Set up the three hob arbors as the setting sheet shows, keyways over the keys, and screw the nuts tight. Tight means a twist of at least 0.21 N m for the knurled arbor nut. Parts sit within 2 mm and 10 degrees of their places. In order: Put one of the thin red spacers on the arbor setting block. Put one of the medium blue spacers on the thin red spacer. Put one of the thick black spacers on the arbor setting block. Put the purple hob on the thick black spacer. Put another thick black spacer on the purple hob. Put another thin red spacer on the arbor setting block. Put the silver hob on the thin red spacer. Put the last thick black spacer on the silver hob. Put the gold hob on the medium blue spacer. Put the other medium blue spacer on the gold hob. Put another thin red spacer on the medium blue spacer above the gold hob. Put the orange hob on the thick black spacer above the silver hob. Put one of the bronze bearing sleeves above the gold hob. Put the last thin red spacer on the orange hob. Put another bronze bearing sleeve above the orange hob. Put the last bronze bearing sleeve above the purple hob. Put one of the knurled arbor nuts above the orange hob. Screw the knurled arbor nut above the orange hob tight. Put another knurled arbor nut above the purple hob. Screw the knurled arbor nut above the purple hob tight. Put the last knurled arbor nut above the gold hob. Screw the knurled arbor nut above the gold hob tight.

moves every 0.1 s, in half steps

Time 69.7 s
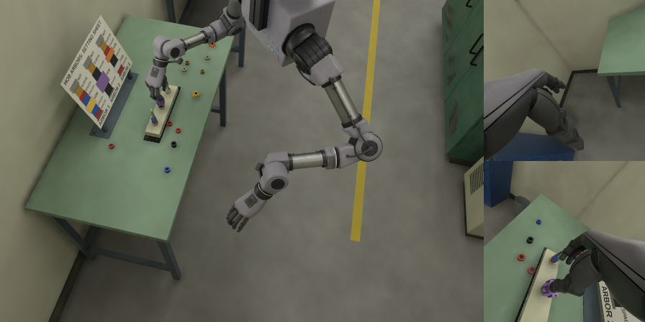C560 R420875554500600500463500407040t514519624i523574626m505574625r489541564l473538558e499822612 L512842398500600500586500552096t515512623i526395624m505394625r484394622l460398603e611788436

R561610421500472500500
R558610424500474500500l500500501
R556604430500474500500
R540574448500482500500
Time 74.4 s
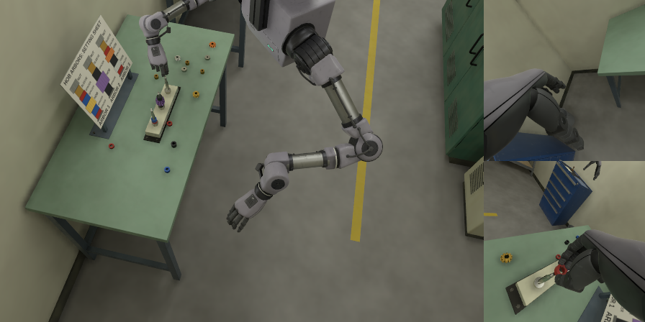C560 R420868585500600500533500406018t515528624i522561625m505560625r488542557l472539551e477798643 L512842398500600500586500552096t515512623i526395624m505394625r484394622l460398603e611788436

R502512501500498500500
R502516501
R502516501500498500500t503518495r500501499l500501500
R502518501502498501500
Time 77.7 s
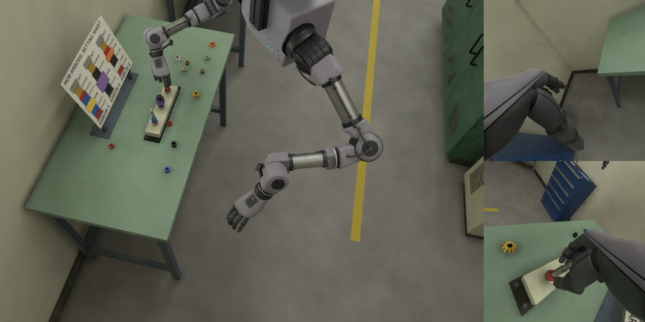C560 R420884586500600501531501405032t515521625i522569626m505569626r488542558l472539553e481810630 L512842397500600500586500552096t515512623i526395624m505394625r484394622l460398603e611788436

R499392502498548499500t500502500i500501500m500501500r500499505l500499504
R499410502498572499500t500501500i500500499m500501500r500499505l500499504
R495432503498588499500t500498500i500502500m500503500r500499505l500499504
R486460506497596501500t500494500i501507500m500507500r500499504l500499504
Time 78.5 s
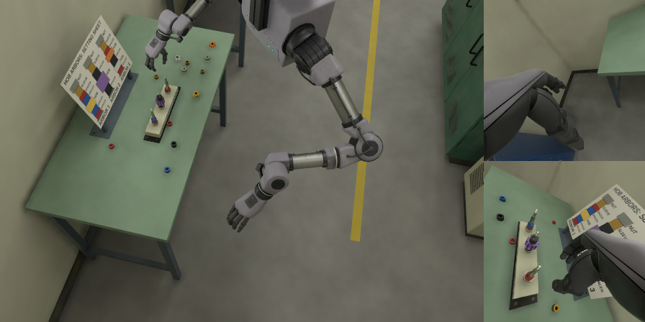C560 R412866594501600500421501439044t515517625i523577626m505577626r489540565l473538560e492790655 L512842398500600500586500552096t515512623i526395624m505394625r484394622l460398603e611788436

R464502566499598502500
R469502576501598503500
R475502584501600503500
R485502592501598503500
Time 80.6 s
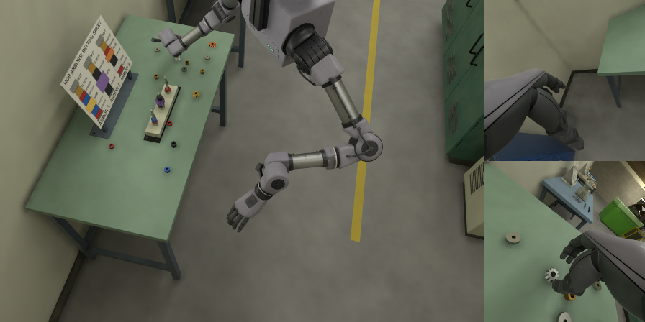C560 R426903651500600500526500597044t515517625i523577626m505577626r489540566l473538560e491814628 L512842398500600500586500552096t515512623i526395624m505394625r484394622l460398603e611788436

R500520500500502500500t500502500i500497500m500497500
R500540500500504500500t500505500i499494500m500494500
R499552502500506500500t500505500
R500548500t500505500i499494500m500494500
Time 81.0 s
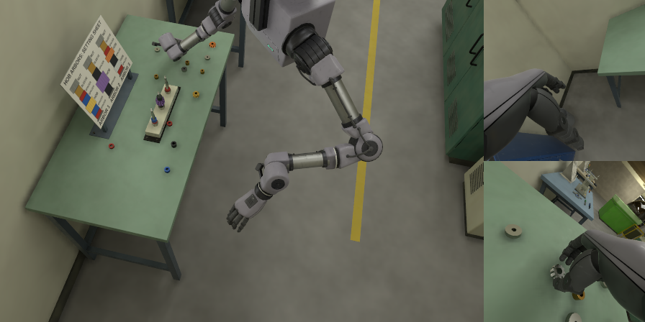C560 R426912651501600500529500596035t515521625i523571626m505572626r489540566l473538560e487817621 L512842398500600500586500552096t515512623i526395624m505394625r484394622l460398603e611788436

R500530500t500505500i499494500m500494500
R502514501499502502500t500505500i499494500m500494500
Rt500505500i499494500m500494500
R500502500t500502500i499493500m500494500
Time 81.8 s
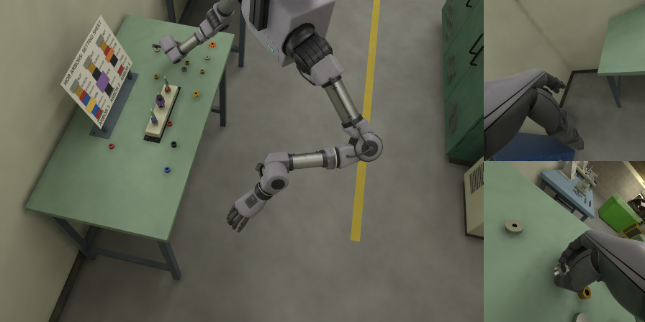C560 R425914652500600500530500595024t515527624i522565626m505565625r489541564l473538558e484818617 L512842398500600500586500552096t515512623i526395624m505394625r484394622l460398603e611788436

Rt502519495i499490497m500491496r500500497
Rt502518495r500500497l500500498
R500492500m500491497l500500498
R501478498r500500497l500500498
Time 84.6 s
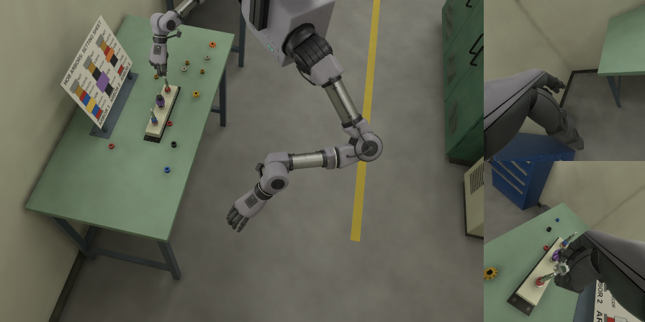C560 R420868585499600500490500400023t515526624i522565625m505565625r488543556l472540551e484790652 L511842398500600500586500552096t515512623i526395624m505394625r484394622l460398603e611788436

R499498497499486497500
hold
hold
R500500500500500500500
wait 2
R499506502
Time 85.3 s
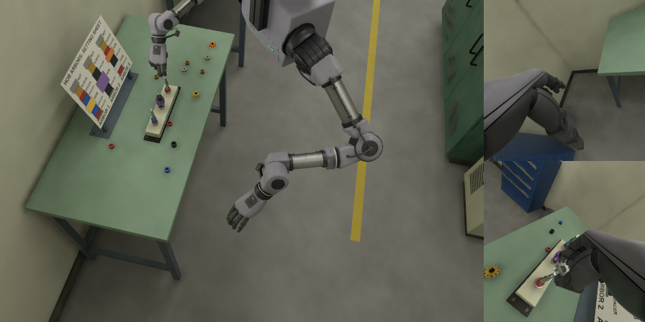C560 R420868585500600500494500400023t515526624i522565625m505565625r488543556l472540551e482791651 L512842398500600500586500552096t515512623i526395624m505394625r484394622l460398603e611788436

R501514503500502500500
R502516501
R500516500
R497518501
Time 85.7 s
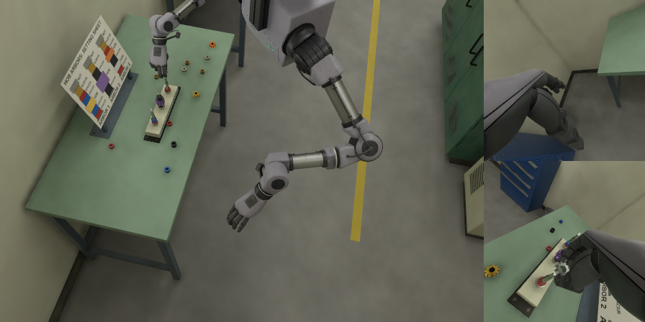C560 R420871586500600500493500400023t515526624i522565625m505565625r488543556l472540551e484794649 L512842398500600500586500552096t515512623i526395624m505394625r484394622l460398603e611788436

R500520500
R500520500
R500522500
R500526500
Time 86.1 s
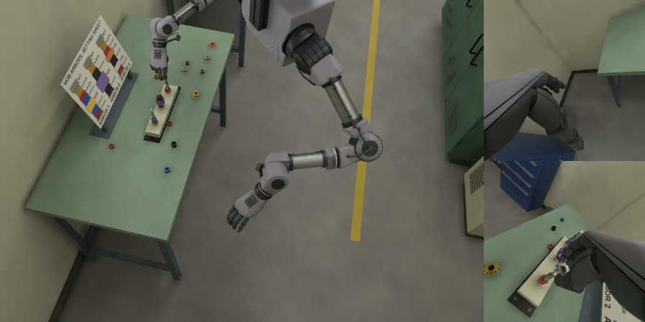C560 R420875586500600500493500400023t515526624i522565625m505565625r488543556l472540551e485798646 L512842398500600500586500552096t515512623i526395624m505394625r484394622l460398603e611788436

R502530501
R500532500
R500532500
R500532500
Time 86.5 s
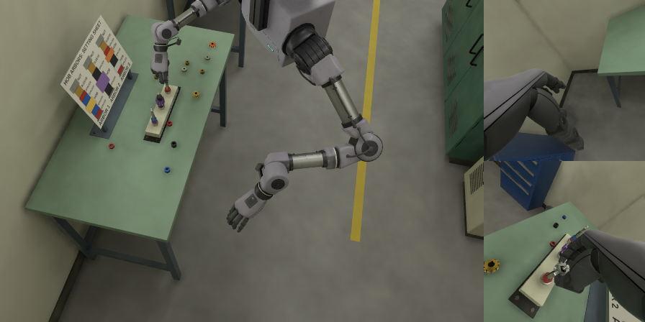C560 R420882586500600500493500400023t515527624i522565625m505565625r488543556l472540551e487803641 L512842398500600500586500552096t515512623i526395624m505394625r484394622l460398603e611788436

R500534500
R500534500
R500534500
R499542502
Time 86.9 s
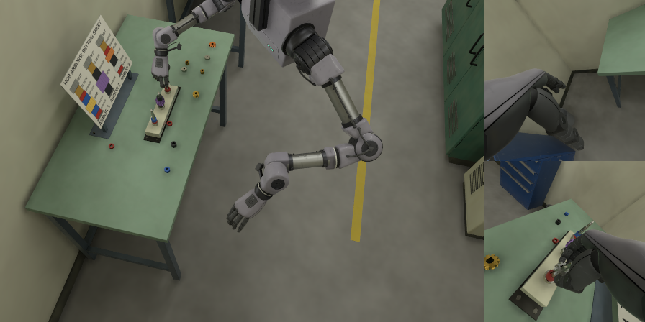C560 R420889585500600500493500400023t515527624i522565625m505565625r488543556l472540551e488808636 L512842398500600500586500552096t515512623i526395624m505394625r484394622l460398603e611788436

R499546502
R502534501
R502518501
hold
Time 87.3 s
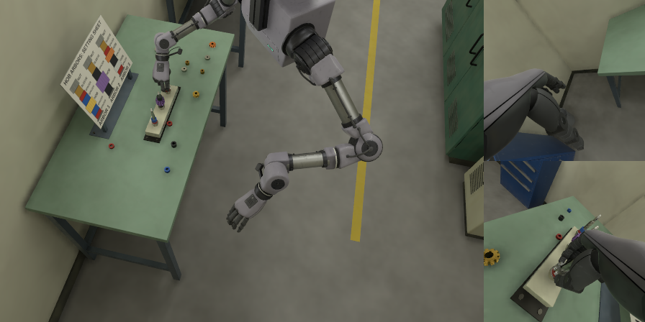C560 R420896586500600500493500400023t515527624i522565625m505565625r488543556l472540551e488811631 L512842398500600500586500552096t515512623i526395624m505394625r484394622l460398603e611788436

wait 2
Rt501509498i500495499m500496499
Rt500499500i500499500m500499500
Ri500501500m500501500
R500498500
R499492502t501500500i500501500m500501500
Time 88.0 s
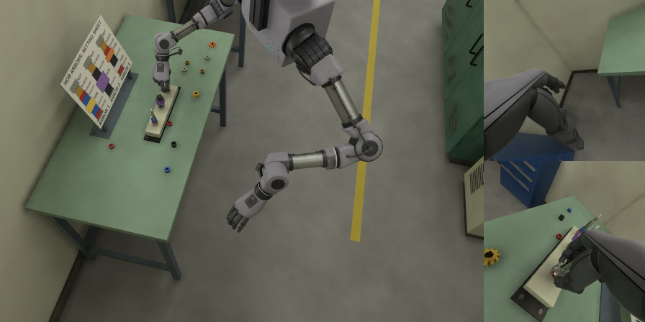C560 R420896586500600500493500400027t515525624i522567626m505567626r488543556l472540551e488811631 L512842398500600500586500552096t515512623i526395624m505394625r484394622l460398603e611788436

R500478500t500499500i500501500m500501500
R500450500t500495500i501505500m500505500
R499424502500504500500t500492500i501509500m500509499r500498504l500499504
R499406504500518500500t500493500i501509500r500497507
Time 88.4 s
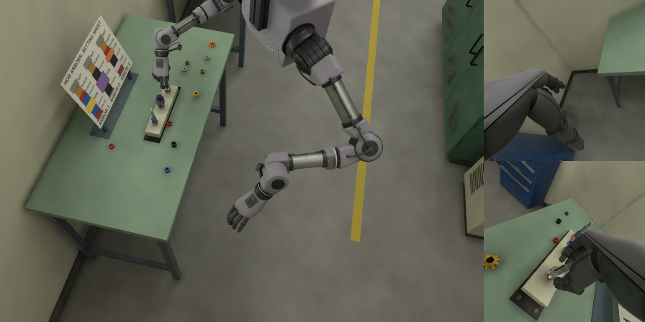C560 R420887586500600500492500400035t515521624i523571626m505571626r488543557l472540551e488806638 L512842398500600500586500552096t515512623i526395624m505394625r484394622l460398603e611788436

R499402502500534500500t500501500i500500499m500500499l500499504
R501416498500554500500t500501500i500499500m500499500r500499505l500499504
R499430496498570499500i500499500r500500504l500499504
R495458488498578499500l500499504
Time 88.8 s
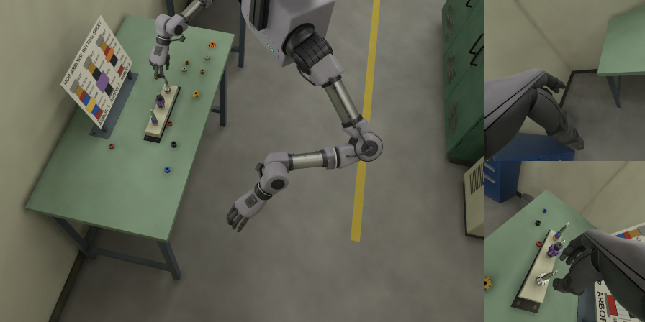C560 R420869586500600501457501410039t515520624i523574626m505573625r489540564l473539557e490792653 L512842398500600500586500552096t515512623i526395624m505394625r484394622l460398603e611788436

R489478482497586501500l500499503
R485494474499590502500
R482500471499590502500
R477500467501590503500
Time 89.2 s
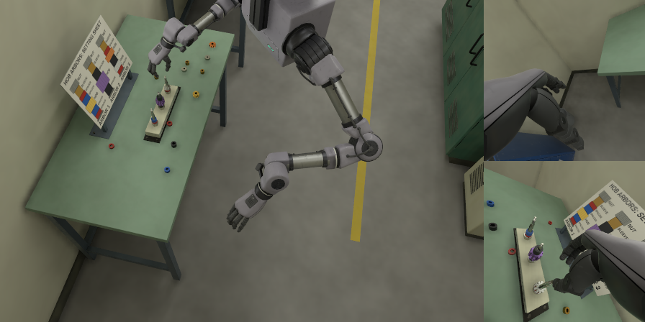C560 R417866581501600499412500452039t515519624i523574626m505574625r489540566l473538560e505808639 L512842398500600500586500552096t515512623i526395624m505394625r484394622l460398603e611788436

R478502470502590501500
R479502468502592501500
R479502468502590501500
R481500469502586501500
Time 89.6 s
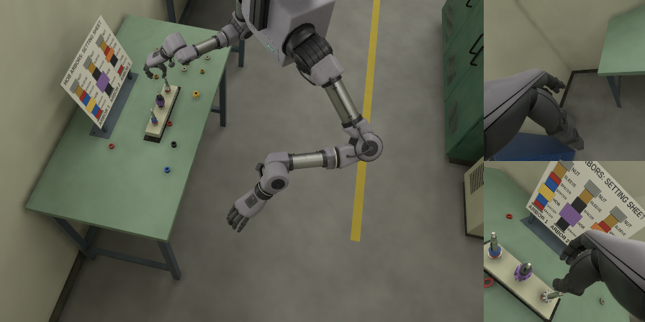C560 R413866575500600499401500513039t515519624i523574626m505574625r489540566l473538560e511824608 L512842398500600500586500552096t515512623i526395624m505394625r484394622l460398603e611788436

R482500471502580501500
R486502479503558499500
R492502487503536499500
R498500493502516501500
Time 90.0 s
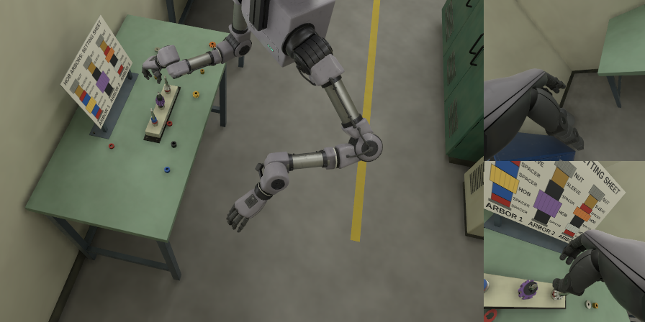C560 R409866571500600500416500554039t515519624i523574626m505574625r489540566l473538560e506827589 L511842397500600500586500552096t515512623i526395624m505394625r484394622l460398603e611788436

hold
R501502498
hold
hold
hold
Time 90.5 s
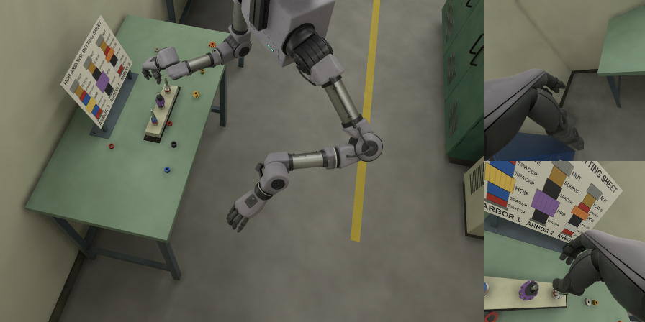C560 R410866571499600500417500556039t515519624i523574626m505574625r489540566l473538560e506827588 L512842398500600500586500552096t515512623i526395624m505394625r484394622l460398603e611788436

B500503503
B498513514
B495528531
B491543548
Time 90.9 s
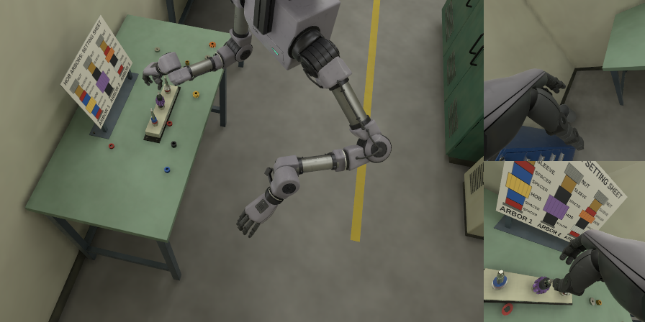C560 R413866558499600500414500551039t515519624i523574626m505574625r489540566l473538560e507827583 L525842391500600500582500557096t515512623i526395624m505394625r484394622l460398603e618788435

B488552558
B487554560
B488551556
B491539543
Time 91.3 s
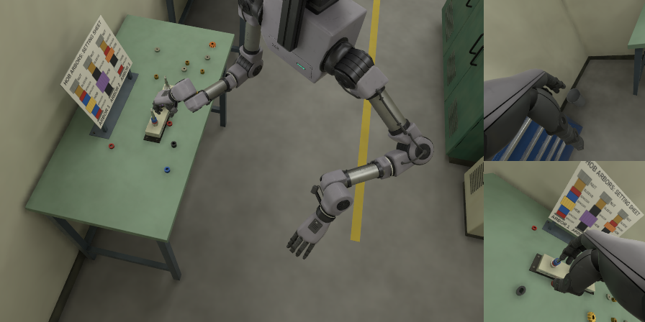C560 R429866520500600500407500536039t515519624i523574626m505574625r489540566l473538560e517827560 L567841374500600500572500570096t515512623i526395624m505394625r484394622l460398603e651788433

R494498504500500500500 B495525528
hold
hold
hold
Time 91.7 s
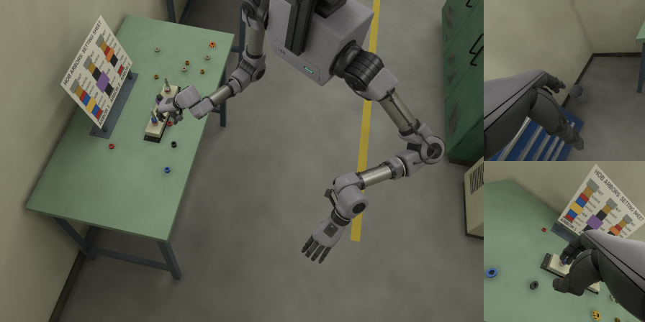C560 R432866514500600500406500533039t515519624i523574626m505574625r489540566l473538560e521827554 L574842372500600500570500572096t515512623i526395624m505394625r484394622l460398603e661788434

R503500499
hold
hold
hold
R500510500
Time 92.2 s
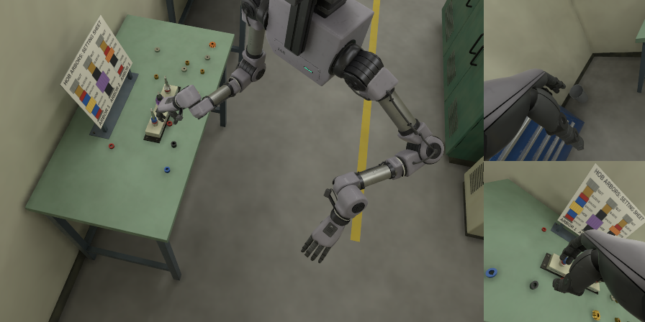C560 R432866514500600500406500533039t515519624i523574626m505574625r489540566l473538560e520827555 L574842372500600500570500572096t515512623i526395624m505394625r484394622l460398603e661788434

R500522500
R500552500
R500578500
R500598500
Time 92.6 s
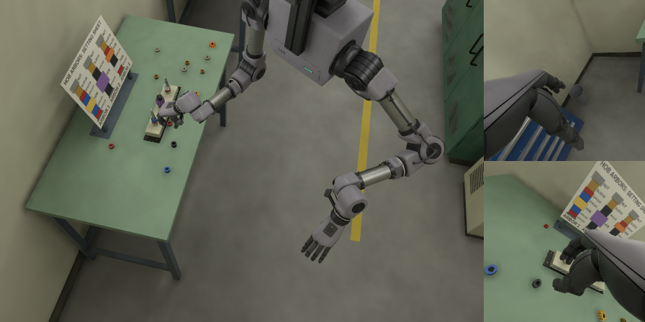C560 R432876513500600500406500533039t515519624i523574626m505574625r489540566l473538560e521827555 L574842372500600500570500572096t515512623i526395624m505394625r484394622l460398603e661788434

R500604500
R501600498
R500592500
R500564500
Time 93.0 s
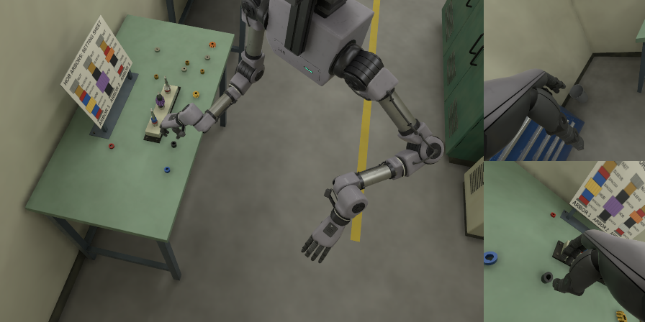C560 R432897513500600500406500533039t515519624i523574626m505574625r489540566l473538560e519827552 L574842372500600500570500572096t515512623i526395624m505394625r484394622l460398603e661788434

R500536500
R500514500
hold
hold
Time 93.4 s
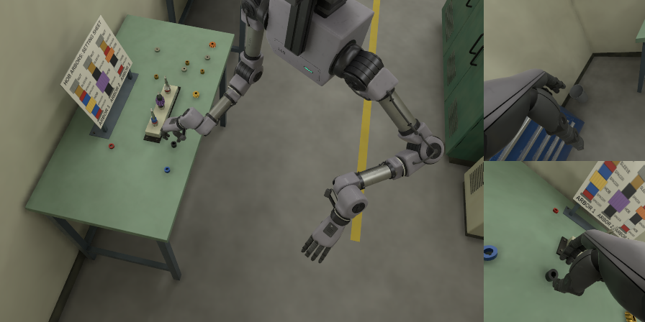C560 R432902513500600500406500533039t515519624i523574626m505574625r489540566l473538560e517827551 L574842372500600500570500572096t515512623i526395624m505394625r484394622l460398603e661788434

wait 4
R499500502
hold
hold
hold
R500508500
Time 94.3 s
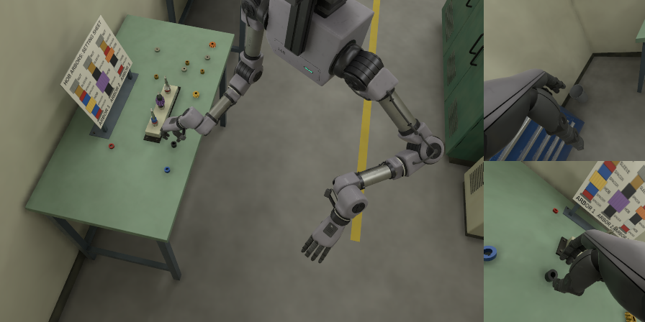C560 R432902514500600500406500533039t515519624i523574626m505574625r489540566l473538560e517827552 L574842372500600500570500572096t515512623i526395624m505394625r484394622l460398603e661788434

R500520500t500502500i500497500m500499500
R500540500t500505500i499494500m500495500
R500554500
R500544500t500505500i499494500m500495500
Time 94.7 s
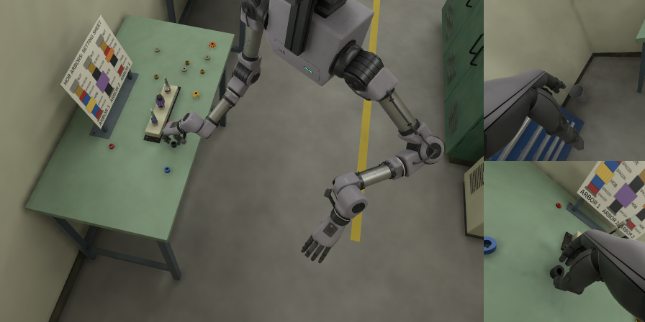C560 R432911514500600500406500533030t515524624i522569626m505569625r489540566l473538560e515826549 L574842372500600500570500572096t515512623i526395624m505394625r484394622l460398603e661788434

R500528500t500504500i499494500m500495500
R500514500t500504500i499494500m500495500
R500506500t500504500i499494500m500495500
Rt500504500i499494500m500495500
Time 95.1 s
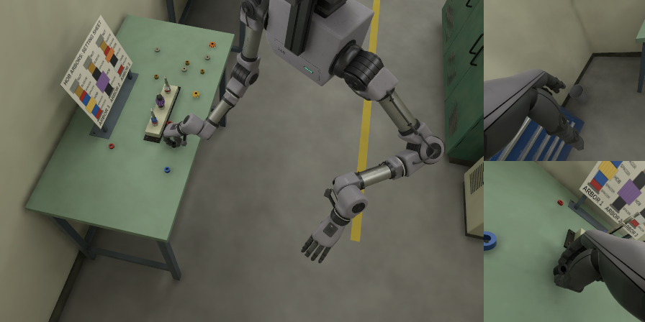C560 R432913514500600500406500533021t515527625i522563626m505564625r489540566l473538560e513826548 L574842372500600500570500572096t515512623i526395624m505394625r484394622l460398603e661788434

Rt499500500i500499499m500495500
Rm500495500
Rt500506498i500495498m500499499
Rt501514497i499492499m500498498r500500497l500500498
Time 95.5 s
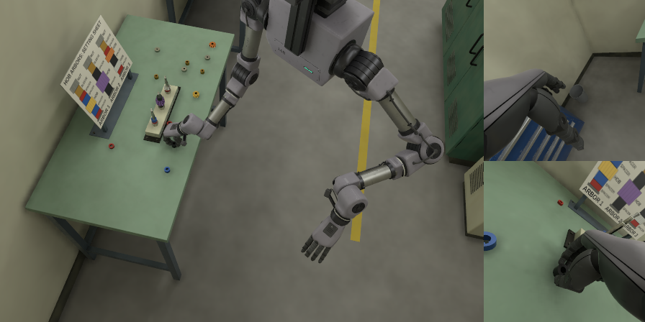C560 R432913514500600500406500533020t515527624i522561625m505561625r489540566l473538560e513826548 L574842372500600500570500572096t515512623i526395624m505394625r484394622l460398603e661788434

Rt501513497
Rt502514497i499492498m500495498r500500497l500500497
R500492500i499491497r500500497
R499478502l500500498
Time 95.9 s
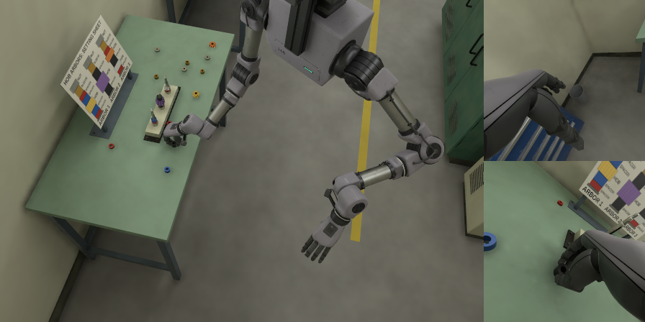C560 R432911514500600500406500533018t515528624i522561626m505561625r489540561l473538557e514826549 L574842372500600500570500572096t515512623i526395624m505394625r484394622l460398603e661788434

R499450508t502514496r500500497l500500498
R496422520500504500500t502515496i499491497r500500497l500500498
R491402548500508500500t502516496m500495498l500500498
R486394577500514500500t502517495i499489496m500494497r500501497l500501498
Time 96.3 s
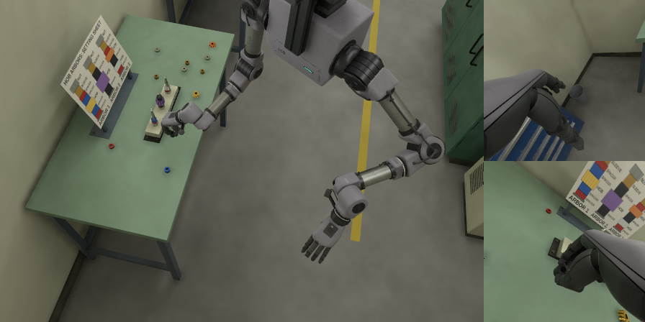C560 R431895520500600500407500537018t515528624i522561626m505561625r489540559l473538554e518827556 L574841372500600500570500572096t515512623i526395624m505394625r484394622l460398603e661788434

R482394601501518498500t502518494l500501498
R478392613501520498500l500501498
R477398617502520501500t503518495r500501499l500501498
R479408617502520501500
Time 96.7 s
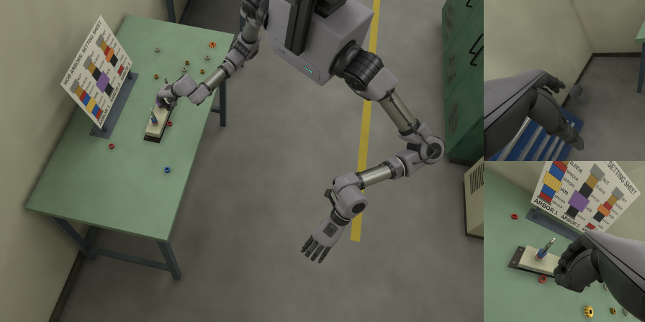C560 R427874543499600499413500550017t515528624i522561626m505561625r488542557l472539552e514822579 L574842372500600500570500572096t515512623i526395624m505394625r484394622l460398603e661788434

R479434617501520498500
R480462615501520498500
R479484617503520499500
R480494615502520501500
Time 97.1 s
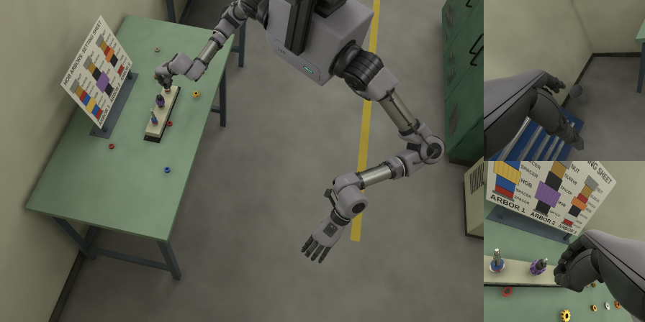C560 R423867567500600500421500561017t515528624i522561626m505561624r488542556l472539551e501804607 L574842372500600500570500572096t515512623i526395624m505394625r484394622l460398603e661788434

R480498609500520500500
R483498599500518500500
R486498569500512500500
R492498537
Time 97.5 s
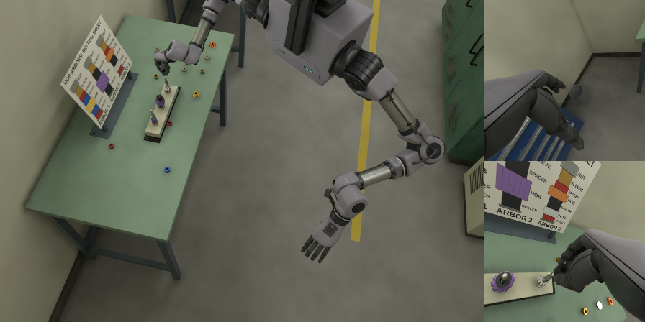C560 R420867585500600499428500570017t515528624i522561626m505561624r488542556l472539551e489782621 L574842372500600500570500572096t515512623i526395624m505394625r484394622l460398603e661788434

R498500514501502498500
hold
hold
hold
hold
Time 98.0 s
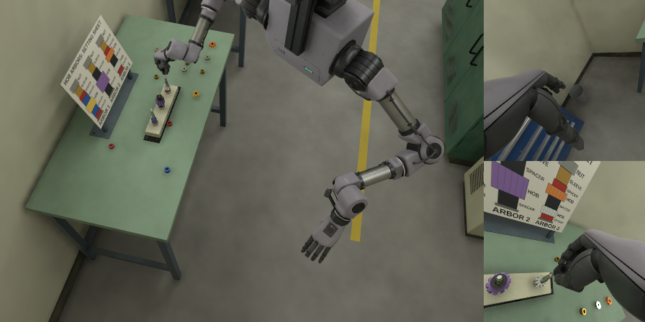C560 R420867586501600500429501570017t515528624i522561626m505561624r488542556l472539551e488779622 L574842372500600500570500572096t515512623i526395624m505394625r484394622l460398603e661788434

R498504499
R498510499
R501514498t502518495i499488496m500495499r500501499l500501499
R500516500
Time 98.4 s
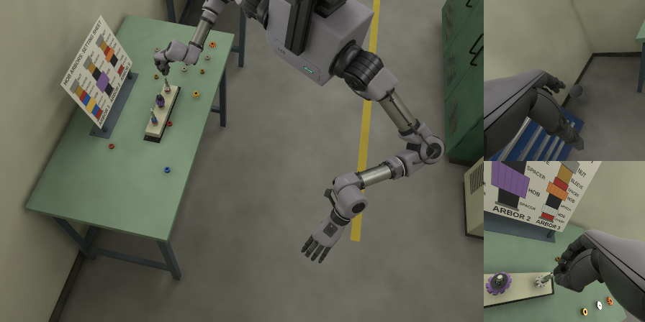C560 R420869586501600500428501570017t515528624i522561626m505561625r488542556l472540551e490783620 L574842372500600500570500572096t515512623i526395624m505394625r484394622l460398603e661788434

R498518499
R498520499
R500520500
R500522500
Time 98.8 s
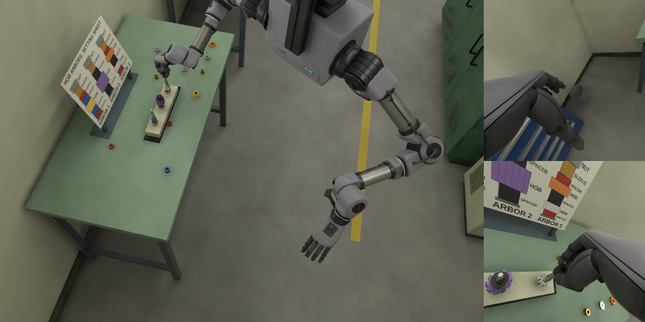C560 R419873586501600500429501570017t515529624i522561626m505561625r488543555l472540550e494789618 L574842372500600500570500572096t515512623i526395624m505394625r484394622l460398603e661788434

R500526500
R501530498
R502532501
R500534500
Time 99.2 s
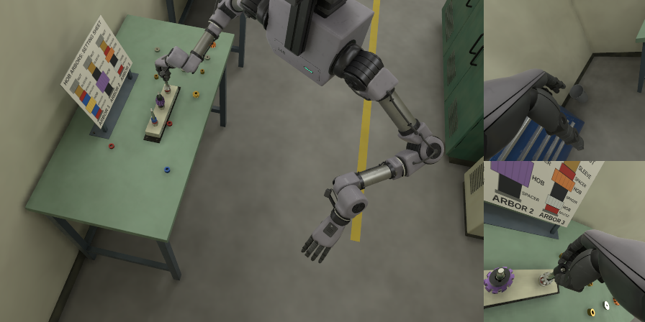C560 R419879586501600500429501570017t515529624i522561626m505561625r488543555l472540550e498796613 L574842372500600500570500572096t515512623i526395624m505394625r484394622l460398603e661788434

R500532500
R500532500
R500532500
R500532500
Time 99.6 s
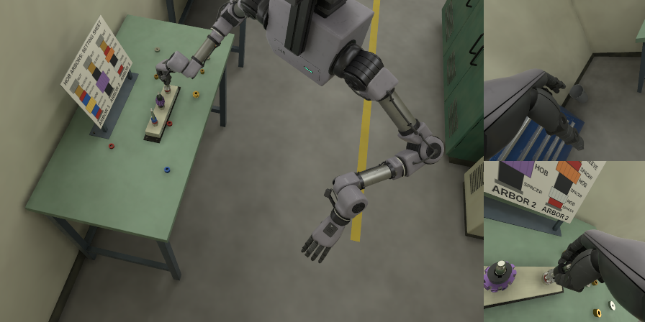C560 R419886586501600500428501570017t515528624i522561626m505561625r488543555l472540550e501803608 L574842372500600500570500572096t515512623i526395624m505394625r484394622l460398603e661788434

R500526500
R502520501
R500516500
R500512500
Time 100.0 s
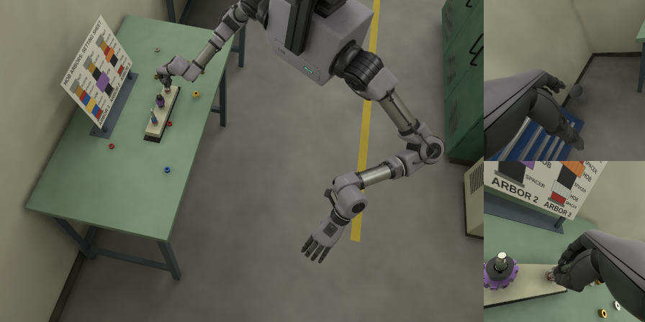C560 R419891586501600500428501570017t515529624i522561626m505561625r488543555l472540550e502806605 L574842372500600500570500572096t515512623i526395624m505394625r484394622l460398603e661788434

hold
hold
Rt502513497i499490497m500496498
Rt501504499i500497499m500498499
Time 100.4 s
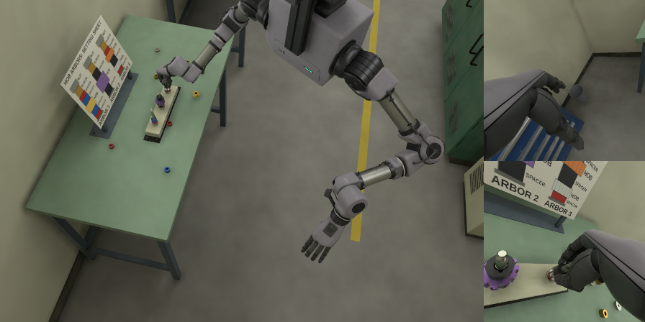C560 R419891586501600500428501570018t515528624i522561626m505561625r488543555l472540550e502807604 L574842372500600500570500572096t515512623i526395624m505394625r484394622l460398603e661788434

Rt500499500i500501500m500501500
R500498500
R500490500i500501500m500501500
R500478500t500499500i500501500m500501500
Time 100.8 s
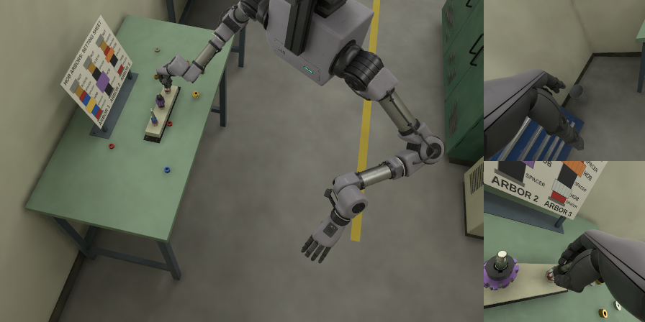C560 R419890586500600500428501570021t515526625i522563626m505563626r488543555l472540550e502806605 L574842372500600500570500572096t515512623i526395624m505394625r484394622l460398603e661788434

R499452502t500497500i500503500m500503500
R499424502500502500500t500499500i500501500m500502500r500500501
R497408501500508500500t500497500i501506500m500505500r500498504l500499503
R502412501500514500500t500495500i501508500m500507500r500497506l501498505
